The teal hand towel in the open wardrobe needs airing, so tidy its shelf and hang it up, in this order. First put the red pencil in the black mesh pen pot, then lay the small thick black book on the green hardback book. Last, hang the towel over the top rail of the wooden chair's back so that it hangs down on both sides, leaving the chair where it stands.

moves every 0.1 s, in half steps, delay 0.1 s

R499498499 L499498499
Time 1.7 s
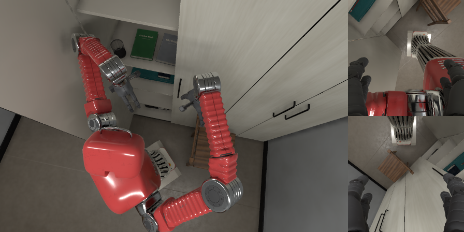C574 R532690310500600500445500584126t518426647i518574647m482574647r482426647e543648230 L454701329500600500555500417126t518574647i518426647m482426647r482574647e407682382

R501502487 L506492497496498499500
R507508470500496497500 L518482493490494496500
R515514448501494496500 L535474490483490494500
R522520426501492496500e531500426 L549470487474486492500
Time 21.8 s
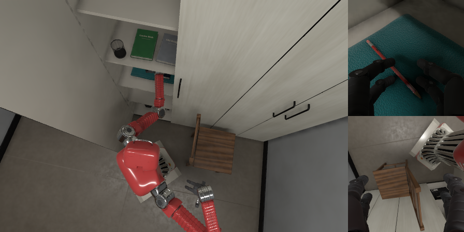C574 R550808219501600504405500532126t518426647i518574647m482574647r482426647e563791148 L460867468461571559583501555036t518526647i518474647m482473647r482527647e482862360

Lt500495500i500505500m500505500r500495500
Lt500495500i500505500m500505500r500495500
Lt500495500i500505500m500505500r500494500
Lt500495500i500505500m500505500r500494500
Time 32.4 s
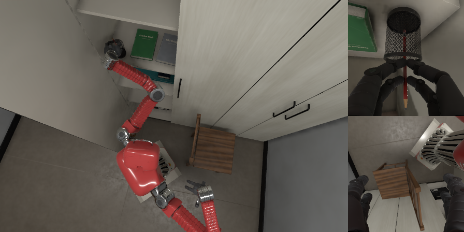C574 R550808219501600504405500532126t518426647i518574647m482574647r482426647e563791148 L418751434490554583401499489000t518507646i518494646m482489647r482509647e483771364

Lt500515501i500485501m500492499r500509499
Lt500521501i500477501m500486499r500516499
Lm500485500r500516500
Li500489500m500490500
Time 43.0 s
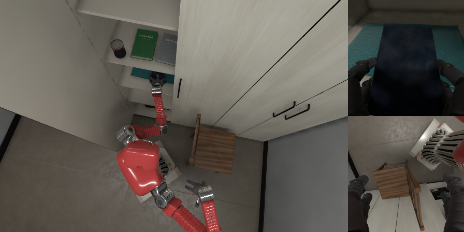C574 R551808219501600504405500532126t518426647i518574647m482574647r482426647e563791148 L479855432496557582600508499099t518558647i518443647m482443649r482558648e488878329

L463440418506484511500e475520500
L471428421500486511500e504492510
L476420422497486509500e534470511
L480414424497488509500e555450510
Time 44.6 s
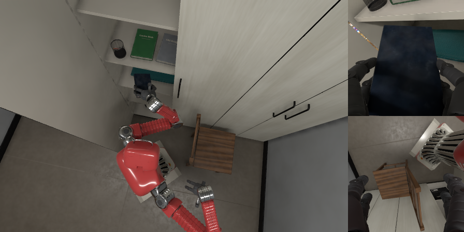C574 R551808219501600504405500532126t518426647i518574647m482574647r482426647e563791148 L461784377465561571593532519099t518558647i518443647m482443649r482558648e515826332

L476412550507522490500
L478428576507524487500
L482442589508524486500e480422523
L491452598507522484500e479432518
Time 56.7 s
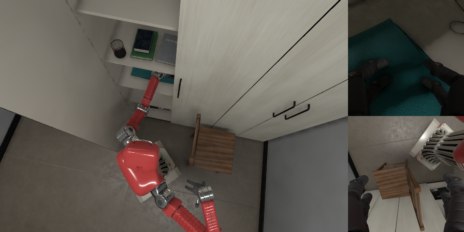C574 R550808219501600504405500532126t518426647i518574647m482574647r482426647e563791148 L512867455553571547566500425060t518538647i518462646m482462647r482538647e449873369

Lm500499500
Lt500497500i500503500m500503500r500497500
Lt500495500i500505500m500505500r500495500
Lt500495500
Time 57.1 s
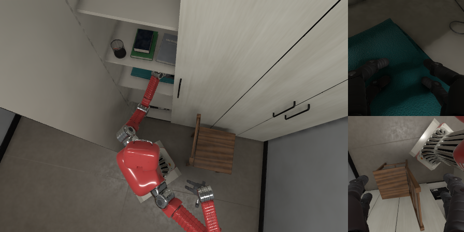C574 R550808219501600504405500532126t518426647i518574647m482574647r482426647e563791148 L512867455553571547566500425058t518537647i518463646m482463647r482537647e449873369

Lt500495500i500505500m500505500r500495500
Lt500495500i500505500m500505500r500495500
Lt500495500i500505500m500505500r500495500
Lt500495500i500505500m500505500r500495500
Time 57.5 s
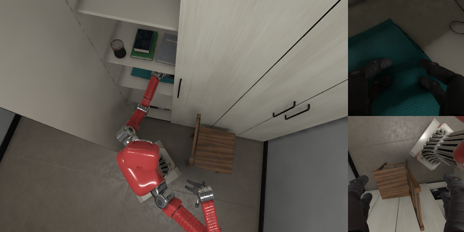C574 R550808219501600504405500532126t518426647i518574647m482574647r482426647e563791148 L512867456553571547566500425045t518530647i518469647m482466647r482534647e449873369

Lt500495500i500505500m500505500r500495500
Lt500495500i500505500m500505500r500495500
Lt500495500i500505500m500506500r500495500
Lt500495500i500505500r500495500
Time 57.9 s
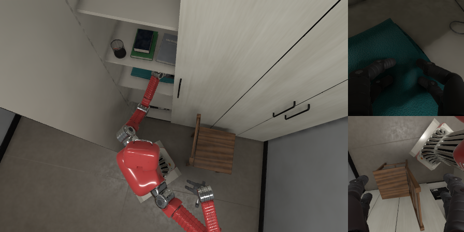C574 R550808219501600504405500532126t518426647i518574647m482574647r482426647e563791148 L512867456553571547566501425033t518524647i518475647m482468647r482530647e449873369

Lt500495500i500505500m500506500r500494500
Lt500495500i500505500m500506499r500494500
Lt500495500i500505500m500507499r500494499
Lt500495500i500505500m500507499r500494499
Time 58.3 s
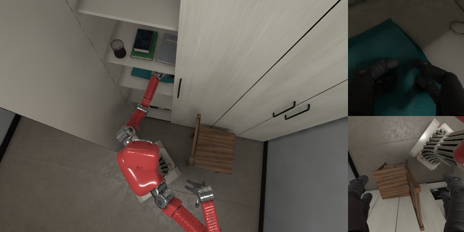C574 R550808219501600504405500532126t518426647i518574647m482574647r482426647e563791148 L512867456553571547566501425021t518517647i518481647m482471647r482526647e449873369

Lt500495500i500505500r500494500
Lt500495500i500505500m500506500
Lt500495500i500505500m500506500r500494500
Lt500495500i500505500m500506499r500493499
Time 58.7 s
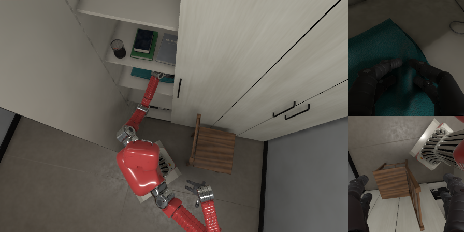C574 R550808219501600504405500532126t518426647i518574647m482574647r482426647e563791148 L512867456553571547566501425009t518511647i518486647m482474647r482522647e449873369

Lt500495500i500505500m500507499r500493499
Lt500495500i500505500m500507499r500493499
Lt500495500i500505500
Lt500494500i500506500m500506500r500494500
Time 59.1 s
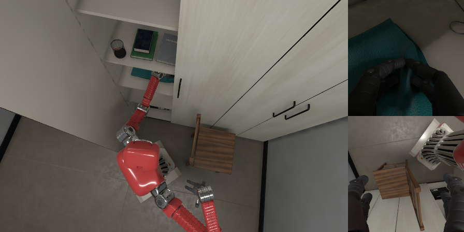C574 R550808219501600504405500532126t518426647i518574647m482574647r482426647e563791148 L512867456553571547566501425000t518505647i518491647m482478647r482516647e449873369

Li500507499m500506499r500494499
L499502499i500508499m500507500r500494500
Lm500507499r500494499
Lt500496498i500508498m500507499r500494500
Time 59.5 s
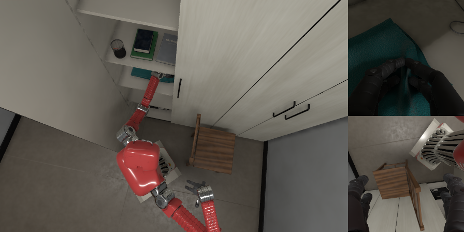C574 R550808219501600504405500532126t518426647i518574647m482574647r482426647e563791148 L512867456553571547566501425000t518504649i518492649m482481648r482512647e449873369

Lm500508499r500493499
Lm500508499r500493499
Lm500503499r500492499
hold
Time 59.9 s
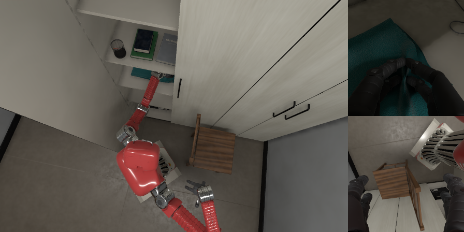C574 R550808219501600504405500532126t518426647i518574647m482574647r482426647e563791148 L512867455553571547566501425000t518505649i518493649m482484648r482508648e449873369

Lr500492499
Lt500489495i500516493m500514495r500489494
Lt500479488i500530482m500529486r500475484
Lt500469480i500543469m500542475r500464472
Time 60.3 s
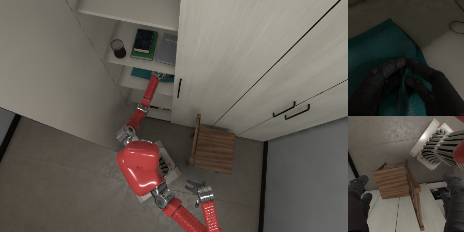C574 R550808219501600504405500532126t518426647i518574647m482574647r482426647e563791148 L512867455553571547566501425000t518504648i518493649m482484647r482504647e449873369

Lt500466476i500546462m500544470r500460468
Lt500467477i500546463m500543471
Lr500461469
hold
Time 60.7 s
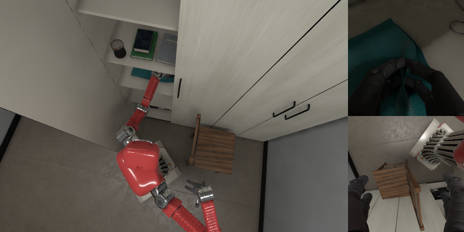C574 R550808219501600504405500532126t518426647i518574647m482574647r482426647e563791148 L512867456553571547566501425000t518503647i518494649m482487646r482503646e449873369

hold
hold
hold
hold
